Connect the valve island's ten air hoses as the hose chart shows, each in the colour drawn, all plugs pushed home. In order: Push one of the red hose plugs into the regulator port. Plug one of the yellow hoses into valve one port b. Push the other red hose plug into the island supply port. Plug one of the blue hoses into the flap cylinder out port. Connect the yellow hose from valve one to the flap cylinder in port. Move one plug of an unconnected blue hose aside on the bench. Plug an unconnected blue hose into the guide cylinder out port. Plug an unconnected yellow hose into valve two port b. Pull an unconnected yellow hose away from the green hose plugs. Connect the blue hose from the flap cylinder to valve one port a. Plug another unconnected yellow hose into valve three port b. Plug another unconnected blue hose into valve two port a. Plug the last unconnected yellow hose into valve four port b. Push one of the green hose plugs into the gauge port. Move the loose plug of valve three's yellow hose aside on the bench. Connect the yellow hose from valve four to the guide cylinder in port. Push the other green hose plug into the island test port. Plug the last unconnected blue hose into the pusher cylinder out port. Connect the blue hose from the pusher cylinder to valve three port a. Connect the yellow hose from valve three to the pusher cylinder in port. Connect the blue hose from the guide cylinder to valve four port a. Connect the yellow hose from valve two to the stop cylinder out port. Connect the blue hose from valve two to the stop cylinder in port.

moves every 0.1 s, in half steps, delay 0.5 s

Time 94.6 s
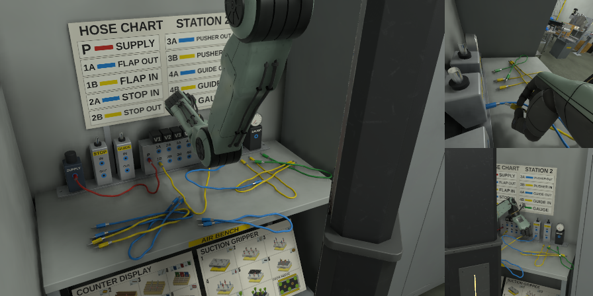C528 R496668556497594534599508486000t521543629i525567632m508554575r486552567e498613456

R516488528500476496500
R505498528501488498500i506473479
R496504523t504525485i505476483m500501499
R494504510t503521488i504480486m500501498r500500499
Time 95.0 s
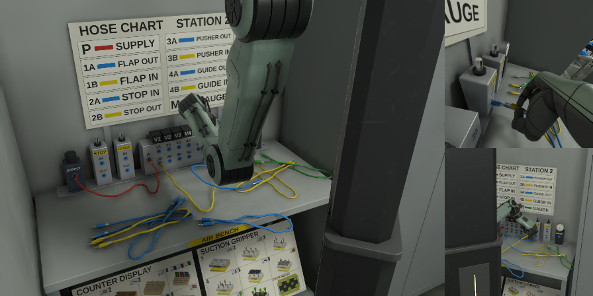C528 R501666558489596528595502531000t522543630i525567632m508554576r486552567e505618447

R497500505t503517491i504483489
Rt503516492i503484490
Rt502515492i503485491m500500501r500500501
hold
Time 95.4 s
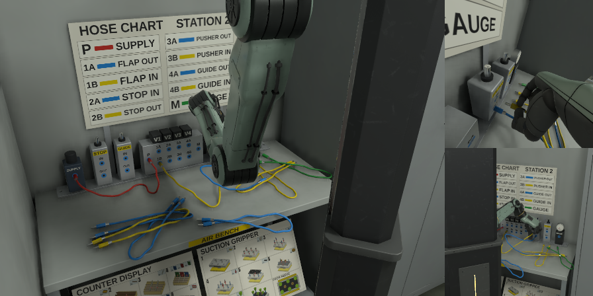C528 R503665564488596526591500541000t521543630i525567632m508554576r486552567e506617449

hold
hold
hold
hold
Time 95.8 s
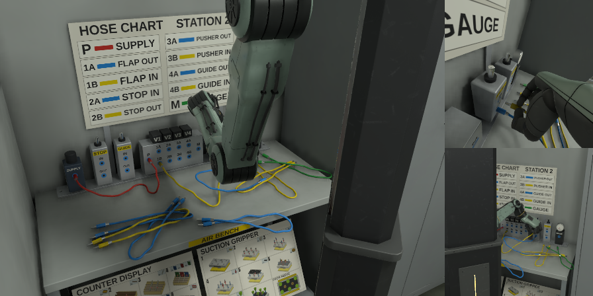C528 R503665564488596527591500541000t522543630i526566632m508555574r486552566e506617449

hold
hold
hold
hold
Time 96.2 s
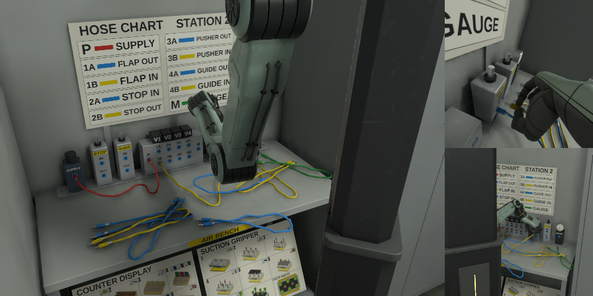C528 R503665564488596527591500541000t522543630i527566633m508555575r486552567e506617449

hold
Rt503516492m500499501
hold
hold
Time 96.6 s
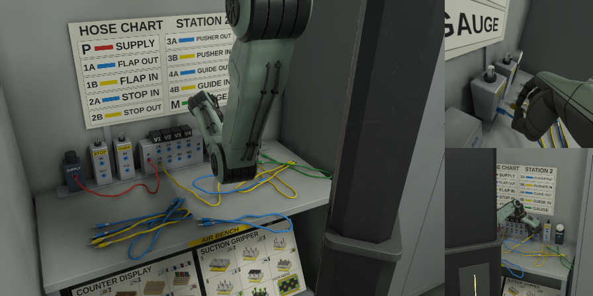C528 R503665564488596527591500541000t522543630i527566633m508555575r486552567e506617449

hold
hold
hold
hold
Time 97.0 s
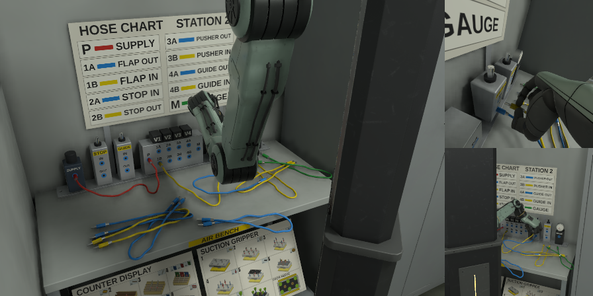C528 R503665564488596527591500541000t522543630i527566633m508554576r486552567e506617449

hold
hold
hold
hold
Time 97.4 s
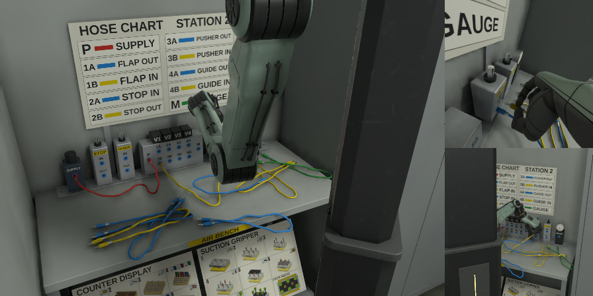C528 R503665564488596527591500541000t522543630i527566633m508554576r486552567e506617449

hold
hold
Rt504517490i501484489
Rt504516491i501485490
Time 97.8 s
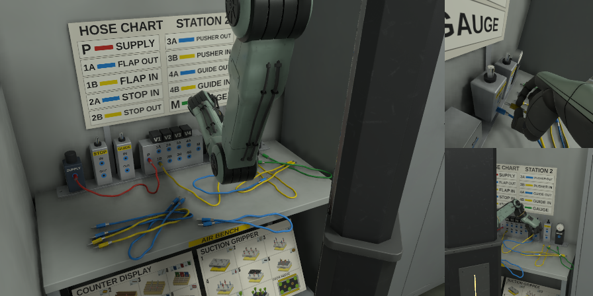C528 R503665564488596527591500541000t522543630i527566633m508554576r486552567e506617449

Ri501485491
Ri502486491
hold
hold
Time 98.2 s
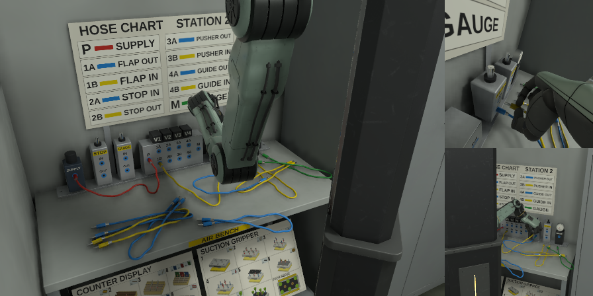C528 R503665564488596527591500541000t522543630i527566633m508554576r486552567e506617449

R497500505497506498500i496485490
R494500510495510497500
R494500515t504518490i497484489
R495500513500502500500t505521487i503482488
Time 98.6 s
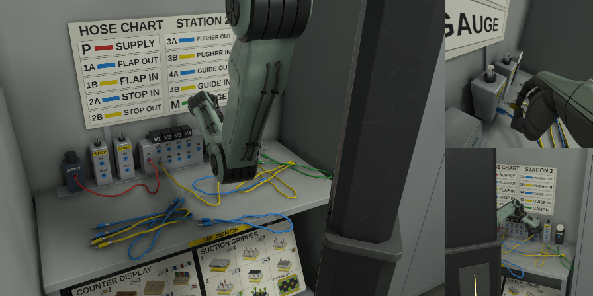C528 R503665564488596527591500541000t523542630i532566632m508554576r486552567e506617449

R493498512t504518490i503486491m500500499
R491496511t503517490
R490496513i503486492
R488498516t504520488i504484490
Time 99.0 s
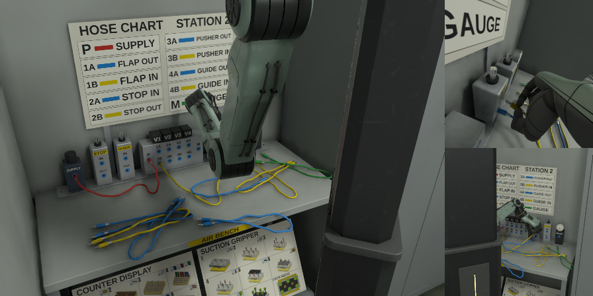C528 R502665566490596525593500537000t523542630i525566632m508554576r486552567e504615454

R486496520t504522487i504481488m500500501
R483494525t505525485i505479486
R481494526t505527482i505477483
R478494527t504528481i506474480
